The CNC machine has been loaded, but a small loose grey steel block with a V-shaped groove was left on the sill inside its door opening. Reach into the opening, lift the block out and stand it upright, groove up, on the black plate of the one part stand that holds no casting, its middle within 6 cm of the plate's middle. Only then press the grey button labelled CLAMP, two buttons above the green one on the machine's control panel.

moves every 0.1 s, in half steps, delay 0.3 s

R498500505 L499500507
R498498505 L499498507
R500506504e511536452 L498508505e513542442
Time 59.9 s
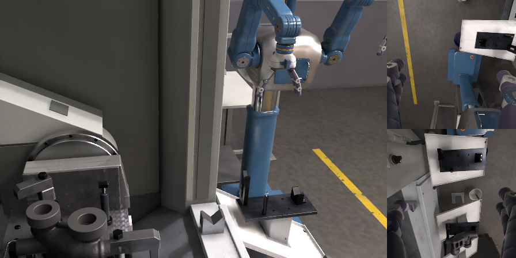C527 R583634592500600500598500521126t500425646i512574647m488574647e565559676 L693599616500600500402500479126t500575645i512426647m488426647e675560698

R499520503e511548452 L498520505e511554443
R499530503e511560452 L498532505e511566443
R499540503e511566452 L498540505e512572444
R500546504e511568452 L498548505e511572447
R500548504e511568452 L498550505e511570447
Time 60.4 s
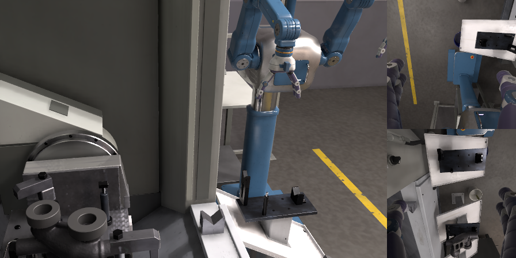C527 R583637592500600500598500521126t500425646i512574647m488574647e565561676 L693602616500600500402500479126t500575645i512426647m488426647e675562698

R500544504e511566452 L499546507e511570447
R498538505e510564453 L499540507e511570447
R498540505e510566454 L499540507e511572447
R498540505e510566454 L498540505e511572447
R500538504e510566454 L498540505e511572447
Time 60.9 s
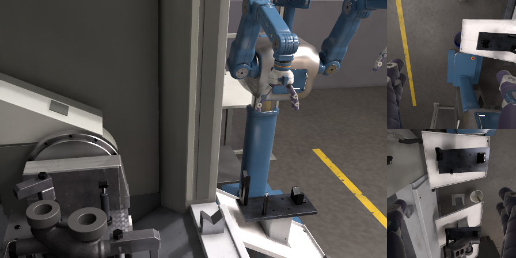C527 R583649592500600500598500521126t500425646i512574647m488574647e565572675 L693615616500600501402500479126t500575645i512426647m488426647e675573698

R500540504e510566454 L498542505e511572447
R499538503e510566454 L498540505e511570447
R499538503e510564454 L498542505e512570449
R498538505e509564455 L499540507e512570449
R498540505e510564457 L499540507e512570449
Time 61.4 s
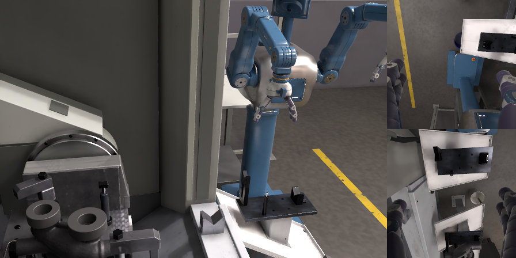C527 R583660592500600500598500521126t500425646i512574647m488574647e565583675 L693626616500600500402500479126t500575645i512426647m488426647e675584698

R500538504e510566457 L499538507e512570449
R499536503e509566455 L498538505e512570449
R499536503e510564457 L498540505e512570449
R500538504e510564457 L498542505e510568450
R500540504e510564457 L498542505e510570450
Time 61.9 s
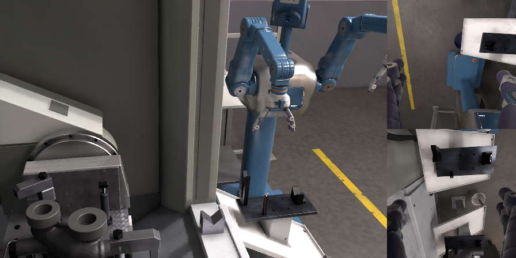C527 R583671592500600500598500521126t500425646i512574647m488574647e565594675 L693636616500600500402500479126t500575645i512426647m488426647e675595698

R498540505e510564457 L500540504e510570450
R497540504e508564458 L500540504e511570452
R499538503e508564458 L498538505e511570452
R499530503e509562460 L498532505e510570450
R500520504e510556461 L498524505e511566447
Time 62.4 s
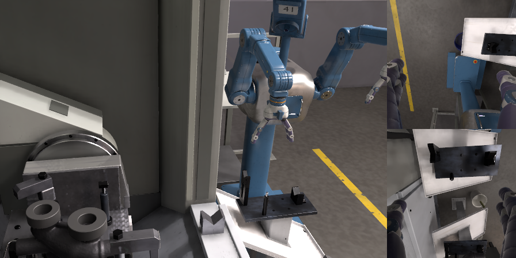C527 R583682592500600500598500521126t500425646i512574647m488574647e565605675 L693648616500600500402500479126t500575645i512426647m488426647e675606697

R500508504e509540460 Le510548450
hold
L499500507
hold
hold
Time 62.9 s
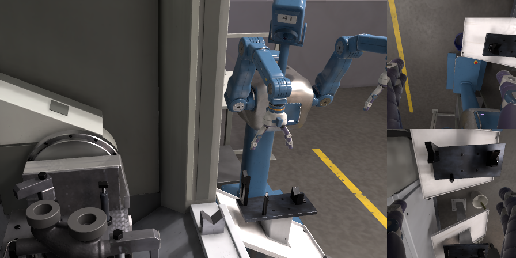C527 R583688592500600500598500521126t500425646i512574647m488574647e565615675 L693653615500600501402500479126t500575645i512426647m488426647e675616696

Rt500501500i500499500m500499500
R502504499496500497500t500512500i500488500m500488500
R506510495494502496500
R511518486487502493500t500510499i500490499m500490499
R518526478480502488500t500507499i500490499m500490499
R522534469476504483500t500506500i500496500m500496500
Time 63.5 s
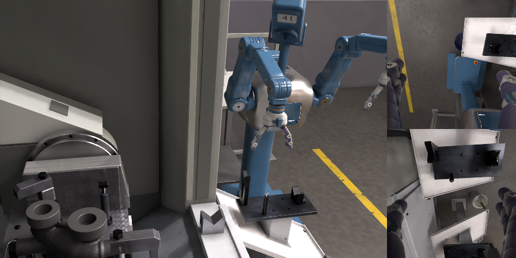C527 R583689591501600499598499521124t500429646i512570647m488570647e565614675 L693654616500600501402500479126t500575645i512426647m488426647e675615696

R526540462470504481500t500506500i500495500m500495500
R524544459466506481500t500499500
R520542461466508481500t500504502i500490501m500490501
R514540461465508484500t500502500i500498500m500498500
R505536462464508487500i500498500m500498500
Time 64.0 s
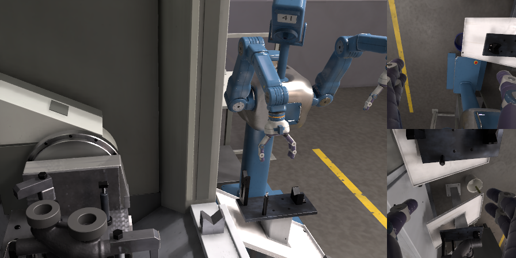C527 R588697583512597481598492519097t500443646i512556647m488556647e564614675 L693654616500600500402500479126t500575645i512426647m488426647e675615696

R493536461463512490500t500510500i500494500m500494500
R483534462464514491500t500501500i500502500m500502500
R471532461466514495500
R464530460465516498500t500496499
R459528460463518498500
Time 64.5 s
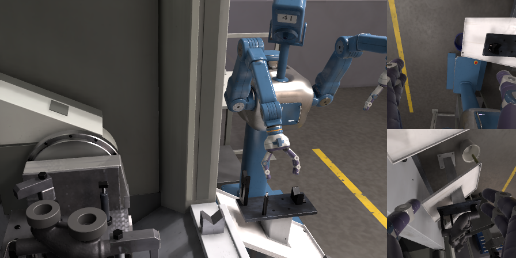C527 R591708571521585451598484514086t500447646i512550647m488550647e563615672 L693654616500600501402500479126t500575645i512426647m488426647e675615696

R455524460464520500500
R453520461468522503500
R453516461471526506500
R456510462475530508500
R459506463478534509500
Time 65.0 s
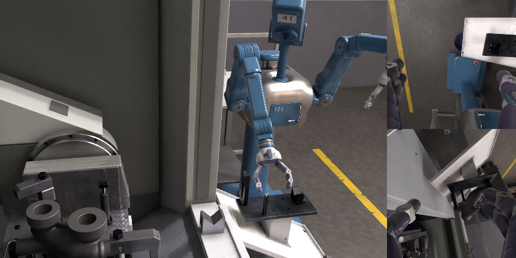C527 R582715559514565425599485505090t500446645i512553647m488553647e559620664 L693654616500600500402500479126t500575645i512426647m488426647e675615697

R463504467482534509500
R464502469485534510500
R465502471488536511500
R469502473490538512500
R470502477490538512500
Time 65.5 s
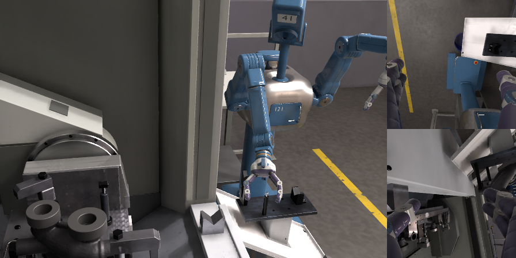C527 R570717548488548413598490481090t500446645i512553647m488553647e564627655 L693654616500600500402500479126t500575645i512426647m488426647e675615697

R471500479491538509500
R469500480493538508500
R470502481495536507500
R469500484496536509500
R470498486497538508500
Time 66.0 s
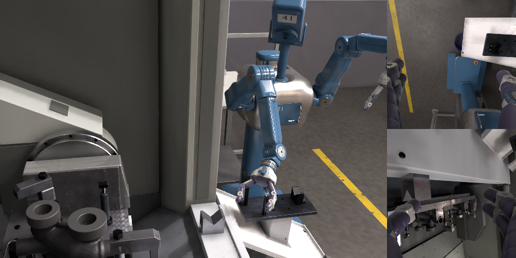C527 R561718540456537419587495451090t500446645i512553647m488553647e574637647 L693654616500600500402500479126t500575645i512426647m488426647e675615697

R470498490498538505500
R468498494498536505500
R470496498498530505500 L498500505
R474496502499526503500
R480496506499518503500
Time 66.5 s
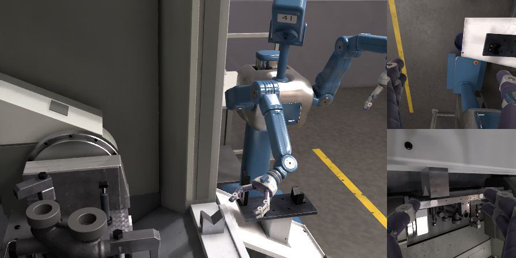C527 R552718535428532438565499424090t500446645i512553647m488553647e578651639 L693654616500600500402500479126t500575645i512426647m488426647e675615697

R488496508499510503500
hold
hold
hold
hold
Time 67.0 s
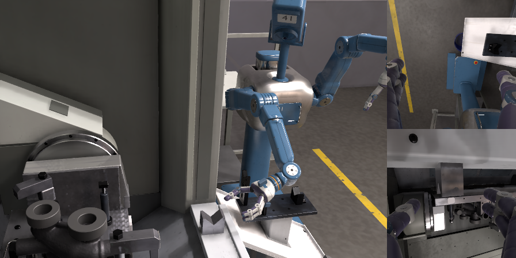C527 R546718534416529454548501412090t500446645i512553647m488553647e577661635 L693654615500600501402500479126t500575645i512426647m488426647e675615696

hold
hold
R496494506
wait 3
R494502505
R487508502
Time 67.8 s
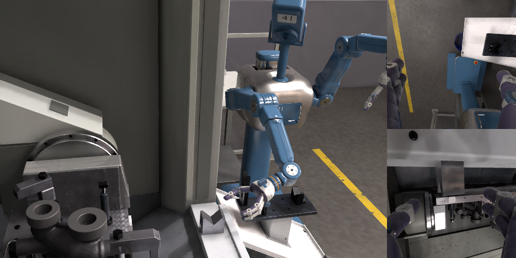C527 R546717534416529454548500412090t500446645i512553647m488553647e577661635 L693654616500600501402500479126t500575645i512426647m488426647e675615696

R473516496
R461524490
R454526485
R449528483500500500500t500505500i500496500m500496500
R452526489
R458522497500500500500t500507500i500491500m500491500
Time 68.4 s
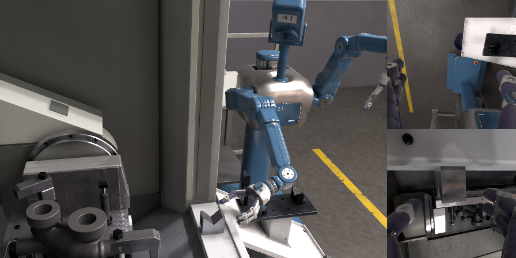C527 R541721532416529455548500412090t500446645i512553647m488553647e575665633 L693654616500600500402500479126t500575645i512426647m488426647e675615696

R470514502t500503500i500496500m500496500
R480506506500500500500i500496500m500496500
R489500510t500501500i500497500m500497500
Rt500502500
Rt500503500
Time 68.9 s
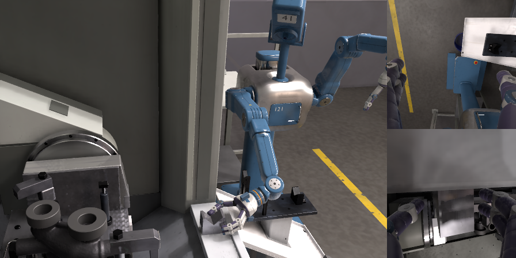C527 R530728527416530455547501412077t500452645i512546647m488546647e568675629 L693654616500600500402500479126t500575645i512426647m488426647e675615696

Rt500502500i500498500m500498500
R496500518t500509499i500492499m500492499
Rt500510500i500490500m500490500
Rt500512500i500488500m500488500
Rt500512500i500488500m500488500
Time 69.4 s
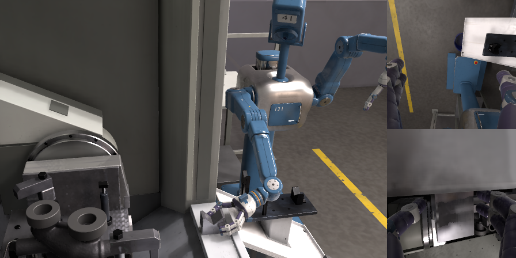C527 R529728526416529455547500412071t500455645i512543647m488543647e568677629 L693654616500600501402500479126t500575645i512426647m488426647e675615696

Rt500511500i500488500m500488500
Rt500504499i500498499m500498499
Rt500513497i500492498m500494498
Rt500521493i500486495m500488496
Rt500523493i500484495m500486496
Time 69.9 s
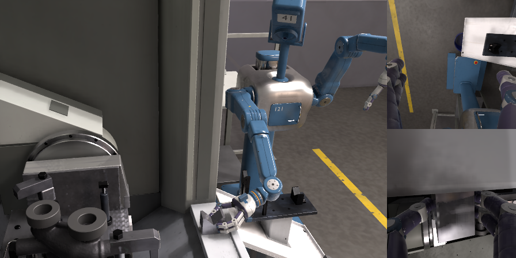C527 R529728526416529455547500412045t500467646i512529647m488528647e568677629 L693654616500600500402500479126t500575645i512426647m488426647e675615696

Rt500524493i500481495m500484496
R499496516500496500500
R499496521498490501500
R498496528498482501500
R498496537500478500500
R497496542502478499500m500482495
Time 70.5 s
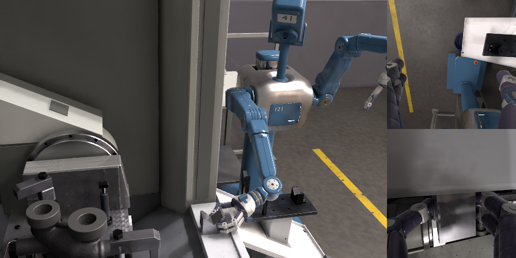C527 R529728526416529454548500412043t500469645i512530646m488528646e568675629 L693654615500600501402500479126t500575645i512426647m488426647e675615696

R496496540502480499500
R497496533500484500500
R497498524500488500500
hold
hold
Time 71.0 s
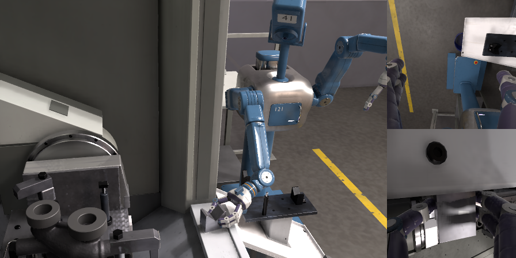C527 R529728532427529438564500424042t500470645i512530647m488528646e563658633 L693654615500600501402500479126t500575645i512426647m488426647e675615696

hold
R499496507500500500500
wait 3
Rt500513496i500487497m500489497
Rt500502500i500498500m500498500
Rt500498500i500502500m500502500
Rt500497500i500504500m500504500
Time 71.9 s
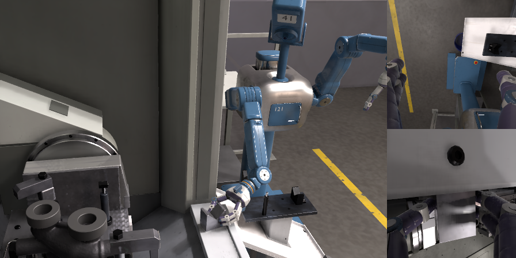C527 R530728534430529435568500426043t500470645i512530647m488528647e561655635 L693654615500600501402500479126t500575645i512426647m488426647e675615696

R496498506t500494500i500506500m500507500
Rt500494500m500507500
Rt500496500i500503500m500504500
Rt500499500i500501500
R497496504500502500500t500497500i500503500m500503500
R495498503498510501500
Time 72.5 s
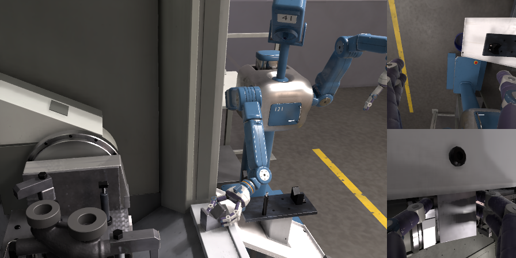C527 R529728534430529435568500426056t500463645i512536647m488536647e561655635 L693654616500600501402500479126t500575645i512426647m488426647e675615696

R494500501499518503500
R493504499499526503500
R494504496499530503500t500502500i500498500m500498500
R496504497498526501500t500506500i500496500m500496500
R497502504500516500500t500501500i500499500m500499500
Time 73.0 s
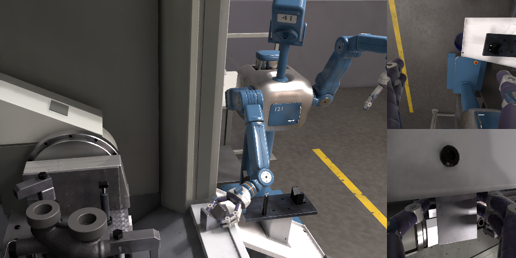C527 R529728533425529440563500422062t500460645i512539647m488539647e563658634 L693654616500600500402500479126t500575645i512426647m488426647e675615696

R497498508500508500500t500500501i500499500
Rt500499500
hold
Rt500510500i500490500m500490500
Rt500512500i500488500m500488500
